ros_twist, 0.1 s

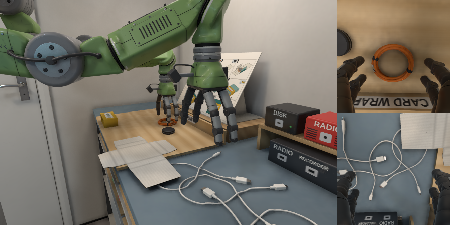R 514 -320 147, 0 0 -100, 0 100 0, 126, tips 18 -74 147, 18 74 147, -18 74 147, -18 -74 147. L 604 123 52, 0 0 -100, -1 100 0, 104, tips 18 61 148, 18 -60 149, -18 -60 149, -18 60 149. Base. Camera 256 -700 308, 38 88 -27, 91 -40 -3

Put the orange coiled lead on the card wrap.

right_twist: {linear: {x: 0.000, y: 0.000, z: 0.000}, angular: {x: 0.00, y: 0.00, z: 0.00}}
right_gripper: {position: 0.126}
right_thumb: {thumb_x: 0.000, thumb_y: 0.000, thumb_z: 0.000}
right_index: {index_x: 0.000, index_y: 0.000, index_z: 0.000}
right_middle: {middle_x: 0.000, middle_y: 0.000, middle_z: 0.000}
right_ring: {ring_x: 0.000, ring_y: 0.000, ring_z: 0.000}
left_twist: {linear: {x: -0.001, y: 0.000, z: -0.070}, angular: {x: 0.00, y: 0.00, z: 0.00}}
left_gripper: {position: 0.110}
left_thumb: {thumb_x: 0.000, thumb_y: -0.031, thumb_z: 0.005}
left_index: {index_x: 0.000, index_y: 0.012, index_z: 0.003}
left_middle: {middle_x: 0.000, middle_y: 0.012, middle_z: 0.003}
left_ring: {ring_x: 0.000, ring_y: -0.012, ring_z: 0.003}
cmd_vel: {linear: {x: 0.000, y: 0.000}, angular: {z: 0.00}}
